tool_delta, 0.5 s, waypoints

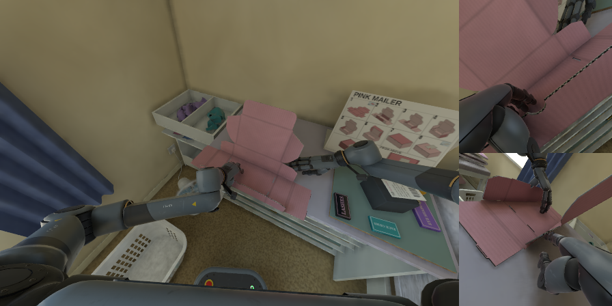R 363 588 387, -10 99 3, -96 -10 26, 49, tips 28 82 93, 33 142 97, 6 153 101, -22 144 97. L 17 589 363, 7 99 11, -52 14 -84, 96, tips 18 8 122, 29 -107 123, 6 -107 125, -18 -107 121. Base. Head 3 48. Camera 1362, 0 74 67, 100 0 0

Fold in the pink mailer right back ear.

R500500500500500500499t501500499i500501499m500500500r500500500 L500500500500500500500t499505500i500499500m500501500r500501500 B500500500 E501500
